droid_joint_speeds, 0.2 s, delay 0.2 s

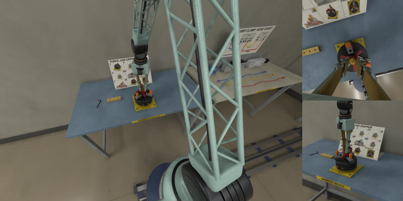R joints -7 32 114 0 34 -150, 709 88 173, 0 0 -100, -37 -93 0, 29. Torso joints 167. Camera 56 190 745, 65 -17 -74, -26 -97 0

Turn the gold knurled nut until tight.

[0.00, 0.01, -0.02, -0.02, 0.01, 1.58, 1.00, 0.000]
